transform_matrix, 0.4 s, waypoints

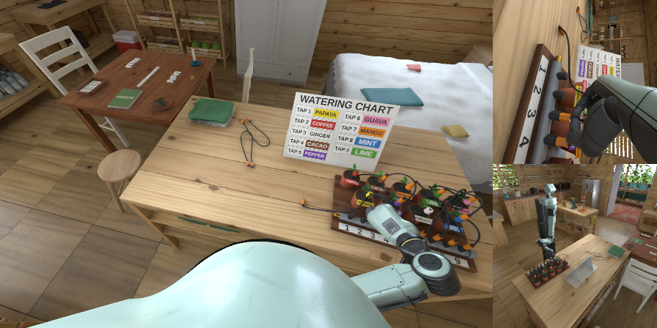R 485 -382 910, 58 -47 -67, 66 75 5, 0, tips 22 44 129, 25 65 131, 8 54 76, -14 52 68. Base. Camera 101 19 1575, 59 15 -79, 25 -97 0
matrix: -0.477 0.661 0.580 0.485 0.467 0.749 -0.470 -0.382 -0.745 0.046 -0.666 0.910; gripper: 0.000; thumb: 0.022 0.044 0.129; index: 0.025 0.065 0.131; middle: 0.008 0.054 0.076; ring: -0.014 0.052 0.068
base: 0.000 0.000 0.000

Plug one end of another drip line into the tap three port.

matrix: -0.469 0.659 0.588 0.485 0.467 0.750 -0.468 -0.383 -0.750 0.055 -0.659 0.900; thumb: 0.023 0.051 0.126; index: 0.026 0.056 0.127
base: 0.000 0.000 0.001
